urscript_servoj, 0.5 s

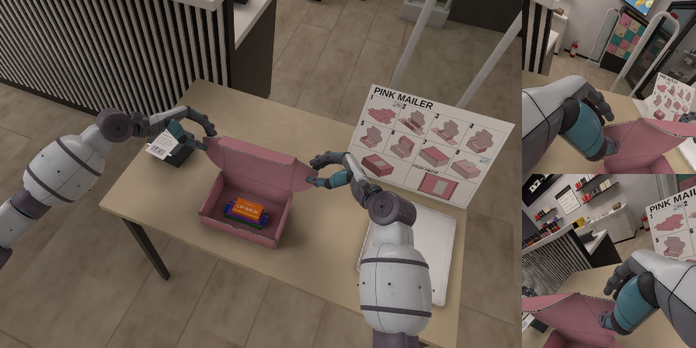R joints 59 35 -31 77 88 -51 24, 863 -160 197, -5 85 -53, 100 6 0, 32, tips 21 31 153, 30 84 155, 6 84 155. L joints 53 37 -28 87 78 -48 37, 840 171 199, 5 -85 -53, -100 -6 0, 33, tips 21 -32 153, 30 -84 155, 6 -85 154. Torso joints 529. Base. Camera 290 -219 993, 52 20 -83, 40 -92 3
servoj([1.0296, 0.6083, -0.5466, 1.3470, 1.5370, -0.8911, 0.4274]) # right
rq_move(186) # right
set_thumb([0.021, 0.031, 0.153]) # right
set_index([0.030, 0.084, 0.155]) # right
set_middle([0.006, 0.084, 0.155]) # right
servoj([0.9276, 0.6506, -0.4879, 1.5100, 1.3634, -0.8301, 0.6433]) # left
rq_move(185) # left
set_thumb([0.021, -0.032, 0.153]) # left
set_index([0.030, -0.084, 0.155]) # left
set_middle([0.006, -0.085, 0.154]) # left
set_torso([0.529])
set_base([0.000, 0.000, 0.0000])

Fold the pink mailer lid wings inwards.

servoj([1.0277, 0.6117, -0.5455, 1.3544, 1.5362, -0.8911, 0.4325]) # right
rq_move(198) # right
set_thumb([0.021, 0.035, 0.153]) # right
set_index([0.030, 0.080, 0.155]) # right
set_middle([0.006, 0.080, 0.154]) # right
servoj([0.9258, 0.6530, -0.4873, 1.5164, 1.3612, -0.8306, 0.6488]) # left
rq_move(196) # left
set_thumb([0.021, -0.035, 0.153]) # left
set_index([0.030, -0.081, 0.155]) # left
set_middle([0.006, -0.081, 0.154]) # left
set_base([0.000, 0.000, 0.0001])
